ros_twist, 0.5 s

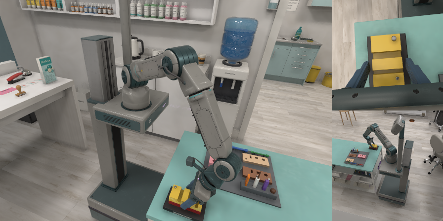R 457 -329 56, -46 -2 -89, -3 100 0, 71. Base. Camera 515 -763 666, -30 81 -50, 93 37 5

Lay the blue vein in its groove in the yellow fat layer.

twist: {linear: {x: 0.011, y: 0.003, z: 0.030}, angular: {x: 0.00, y: 0.00, z: 0.00}}
gripper: {position: 0.093}
cmd_vel: {linear: {x: 0.000, y: 0.000}, angular: {z: 0.000}}
